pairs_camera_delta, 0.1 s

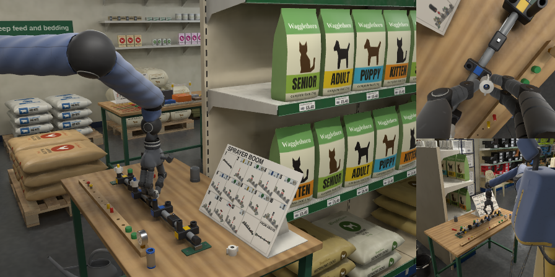R -207 204 1488, 1 96 28, -45 25 -86, 19, tips 0 -22 176, 15 19 177, -15 19 178. Base. Camera 1584, -1 -96 -28

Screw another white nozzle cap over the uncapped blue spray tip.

position x=+0 y=+3 z=+1 rotation rx=+0.2 ry=+0.0 rz=-0.1 grip=-15 thumb thumb_x=+0 thumb_y=+11 thumb_z=-4 index index_x=+0 index_y=-7 index_z=-2 middle middle_x=+0 middle_y=-8 middle_z=-3 | base forward=+0 left=+0 turn_left=+0.0
